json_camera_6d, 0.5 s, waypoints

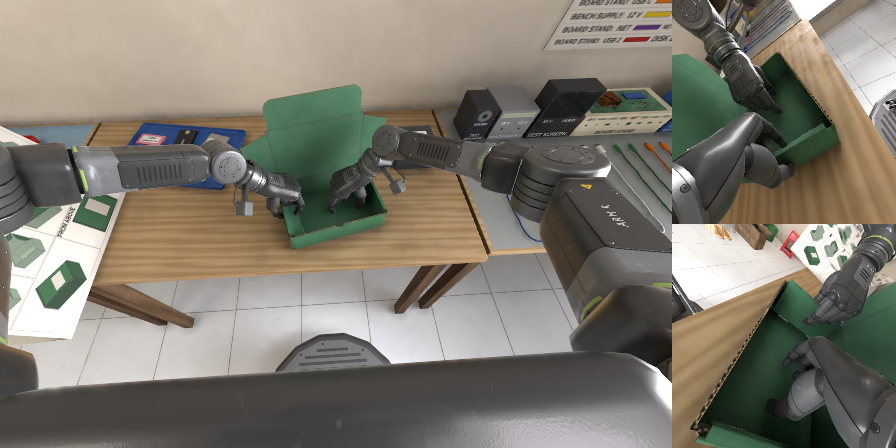R 26 -45 739, 0 52 86, -97 19 -12, 37, tips 15 10 125, 15 82 125, 6 44 73, -10 41 65, -21 39 58. L -125 -26 692, -7 54 84, -94 25 -23, 11, tips 15 -31 124, 15 -69 125, 6 -44 69, -10 -41 60, -21 -40 55. Base. Head -3 58. Camera 1405, 0 -52 -85
{"right": {"position": [0.026, -0.045, 0.739], "rotation": [0.225, 0.834, -0.503, -0.974, 0.192, -0.117], "gripper": 0.037, "thumb": [0.015, 0.010, 0.125], "index": [0.015, 0.082, 0.125], "middle": [0.006, 0.044, 0.073], "ring": [-0.010, 0.041, 0.065], "little": [-0.021, 0.039, 0.058]}, "left": {"position": [-0.125, -0.026, 0.692], "rotation": [0.332, 0.806, -0.490, -0.941, 0.246, -0.233], "gripper": 0.011, "thumb": [0.015, -0.031, 0.124], "index": [0.015, -0.069, 0.125], "middle": [0.006, -0.044, 0.069], "ring": [-0.010, -0.041, 0.060], "little": [-0.021, -0.040, 0.055]}, "base": [0.000, 0.000, 0.000], "head": [-0.061, 1.007]}

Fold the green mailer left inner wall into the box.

{"right": {"position": [0.030, -0.035, 0.751], "rotation": [0.224, 0.832, -0.507, -0.974, 0.199, -0.104], "gripper": 0.038, "thumb": [0.015, 0.010, 0.124], "index": [0.016, 0.084, 0.125], "middle": [0.006, 0.044, 0.072], "ring": [-0.010, 0.041, 0.065], "little": [-0.021, 0.039, 0.058]}, "left": {"position": [-0.125, -0.024, 0.697], "rotation": [0.332, 0.803, -0.495, -0.889, 0.091, -0.450], "gripper": 0.000, "thumb": [0.018, -0.053, 0.116], "index": [0.019, -0.048, 0.118], "middle": [0.006, -0.044, 0.067], "ring": [-0.011, -0.042, 0.059], "little": [-0.021, -0.040, 0.054]}, "base": [0.000, 0.000, 0.000], "head": [-0.060, 1.007]}
